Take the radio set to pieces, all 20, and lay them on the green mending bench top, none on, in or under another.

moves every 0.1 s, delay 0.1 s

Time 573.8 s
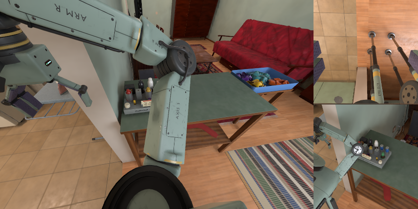C545 R436553297500600500598500518120e512534323

hold
B502498500
B508491499
B516483499
B524474498
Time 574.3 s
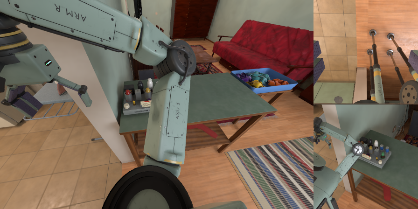C545 R436553297500600500598500519120e512534323

B530468498
B535463497
B536462497
B536461497
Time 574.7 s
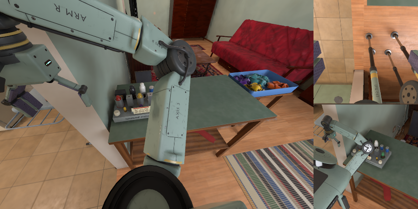C545 R436553297500600500598500518120e510534321

B534463498
B529469498
B524475498
B517482498
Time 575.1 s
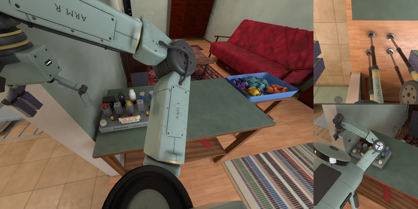C545 R436553297500600500598500518120e511534321

B509491499
hold
hold
hold
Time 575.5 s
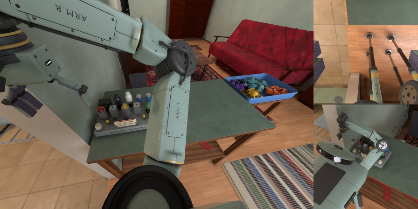C545 R436553297500600500598500518120e512534323

hold
hold
hold
R503504511500500500460
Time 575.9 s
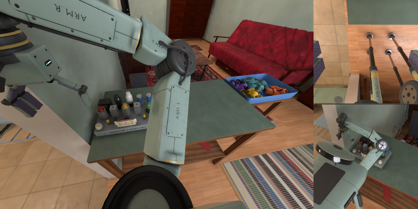C545 R436553297500600500598500518120e512534323

R508508524500500500460
R512513538500500500460e520515503
R514516546500500500460e525514501
R516518551500500500460e529509496
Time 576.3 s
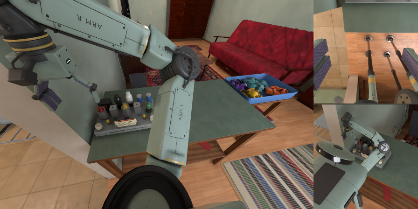C545 R440557308500600500598500519101e516538324

R517520553500500500460e529505493
R517520551501500500461e526498489
R516520551e519502493
R516521552
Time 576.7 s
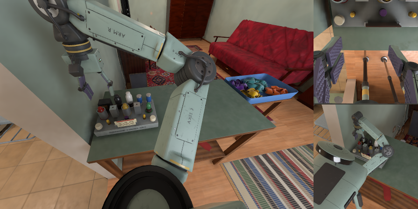C545 R446565330500600499598500519064e527541322

R516523552e510510500
R515523550e508503498
R515524549e506506500
R514526546
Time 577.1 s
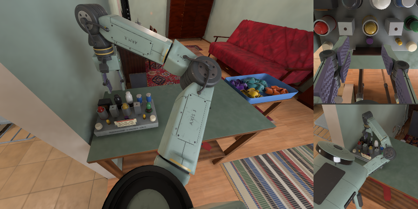C545 R453575351500600499598500519048e532544322

R513529543
R509526531
R504520517
R501510506
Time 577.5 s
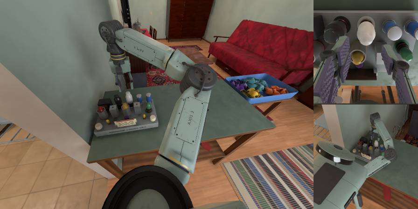C545 R458586366500600499598500519048e533551324

hold
hold
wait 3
R499500500
hold
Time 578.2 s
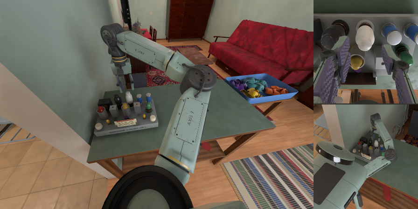C545 R458587367500600500598500519048e533552324

hold
hold
R500509499
R500519499
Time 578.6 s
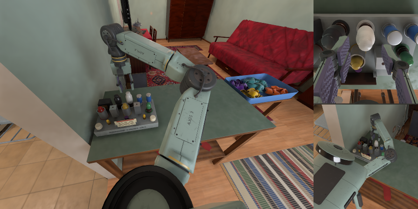C545 R457587367500600500598500519048e533552324

R500532499
R500537500
R500531500
R500521500
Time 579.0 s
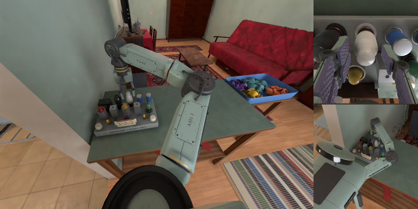C545 R457600367500600500598500519048e535557325

R500511500
R500505500
R500502500
hold
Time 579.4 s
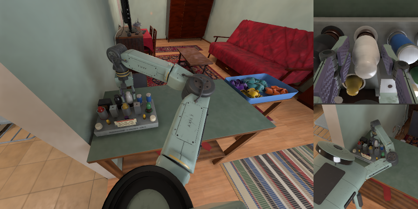C545 R457604367500600500598500519048e536560325

R500500500500500500479
hold
hold
hold
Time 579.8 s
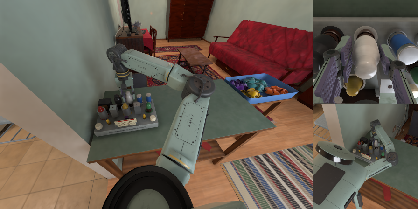C545 R457605367500600500598500519037e536560325

hold
hold
hold
hold
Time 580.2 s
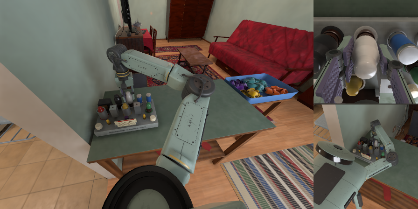C545 R457605367500600500598500519036e536560325

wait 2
R500497500
R500494500
R500486500
R500478499
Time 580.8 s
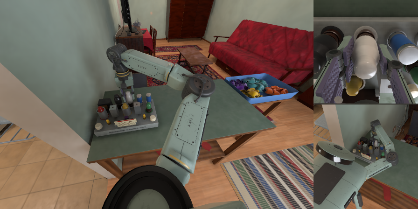C545 R458604366500600500598500519036e536560325

R500475499
R500483500
R500493501
hold
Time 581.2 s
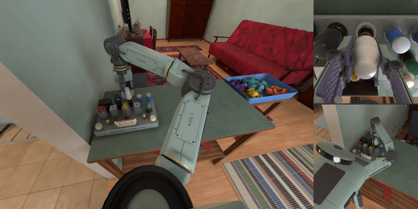C545 R457596367500600500598500519036e535556325

hold
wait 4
R501501500
hold
hold
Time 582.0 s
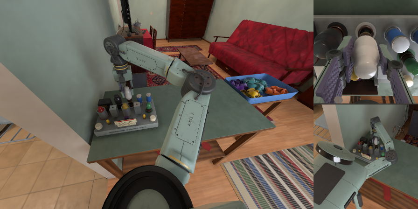C545 R458596367500600500598500519036e535556325

hold
R500488500
R500476500
R503466502
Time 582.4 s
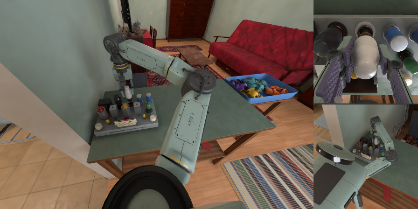C545 R458593367500600500598500519036e535556324

R508464506
R522473516
R536485525
R545499530e514499493
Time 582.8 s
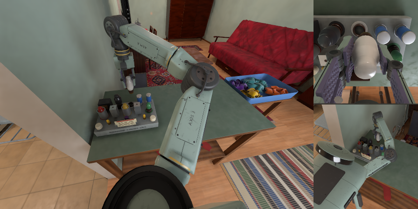C545 R464581371500600500598500519036e534550323

R547507532e515494490
R546513531e514497491
R545517530e512505495
R542522528
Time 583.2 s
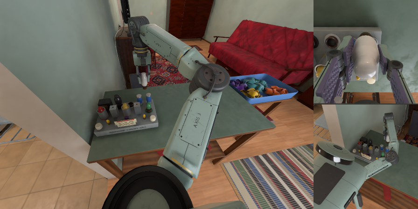C545 R483584384500600500598501519036e540549320

R540527528
R536534525
R530540521
R523546516
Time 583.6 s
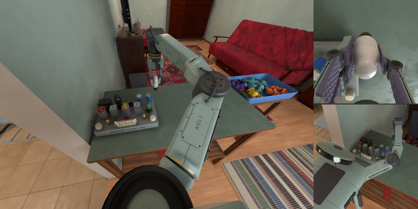C545 R499596395500600500598500519036e543555320

R515546510
R507536505
R502525501
R500514500
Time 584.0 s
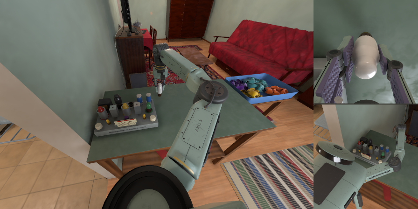C545 R504613399500600500598500519036e546564320

R500508500
R500503500
R499502500500500500515
R499501500500500500512
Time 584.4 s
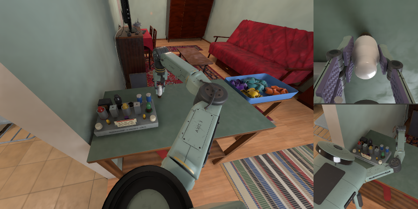C545 R504616399500600500598500519036e547566320

hold
hold
hold
hold
R500489500
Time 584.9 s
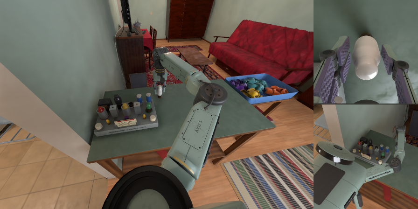C545 R504616399500600500598500519048e547566320

R500477500
R500462500
R499452499
R495448497
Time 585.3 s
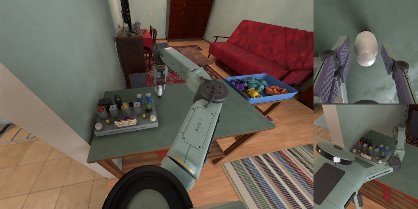C545 R504607399500600500598500519048e546562320

R488451493500500500504
R475461487
R464473480
R456484475
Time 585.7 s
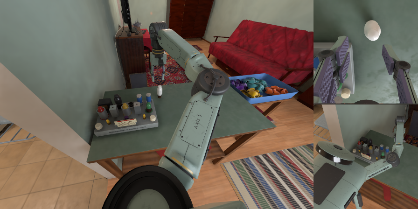C545 R499588396500600501598500519052e541552320

R453491474
R452498474
R452501474499500500500
R453504474
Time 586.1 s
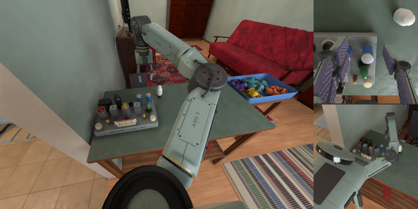C545 R480583385500600501598500519052e538548320

R453505474
R452507474
R454508474
R454510474
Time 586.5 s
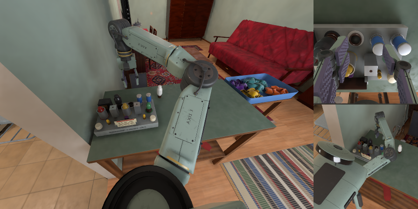C545 R461585374500600500598499518052e531548323

R458510477
R468508483
R479505488
R491502495
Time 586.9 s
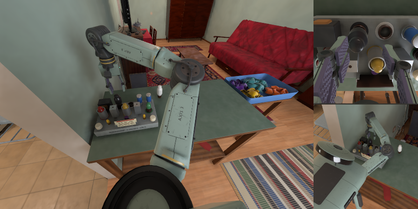C545 R444589365501600500598499519052e523548327

R497501498
hold
hold
R500508501
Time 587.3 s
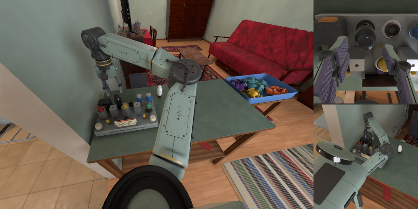C545 R441590363500600500598500519052e522548327

R500519501
R500531501
R500536501
R500531500
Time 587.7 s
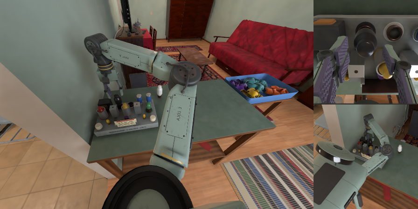C545 R441596364500600500598500519052e523551328

R500520500
R500511500
R500506500
hold
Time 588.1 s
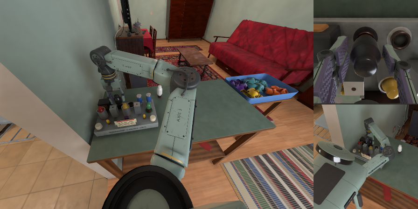C545 R441606364500600500598500519052e524556329

hold
R500500500500500500480
hold
hold
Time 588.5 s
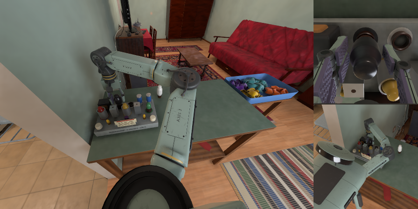C545 R441607364500600500598500519051e524556329

hold
hold
hold
hold
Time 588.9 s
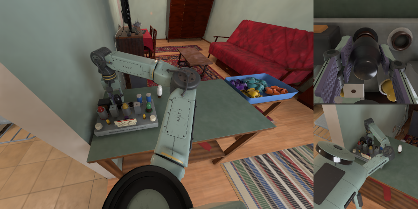C545 R441607364500600500598500518040e524556329

hold
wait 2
R500497500
R500493500
R500486500
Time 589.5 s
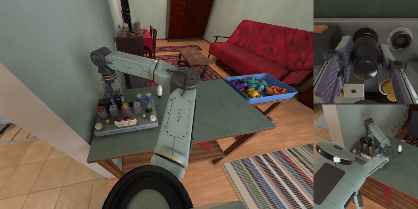C545 R441607364500600500598500518040e524556329

R500478500
R500476499
R501483499
R500493500
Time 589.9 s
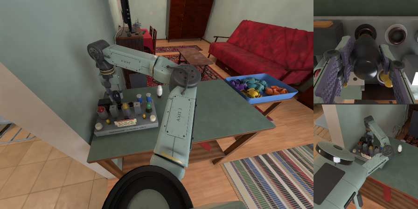C545 R441599364500600500598500519040e523553329

R500497501
hold
hold
R503500508
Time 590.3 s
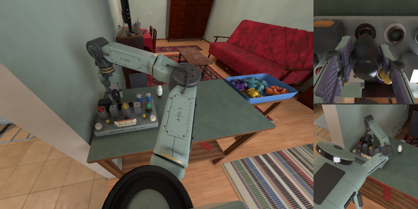C545 R441598364500600500598500519040e523552328

R506501518
R509504531
R511509540
R512517541
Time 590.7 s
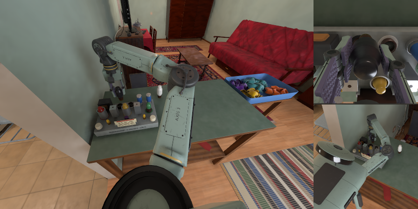C545 R444599373500600499598500519040e522553329

R511524538
R509533529
R505536517
R502530508
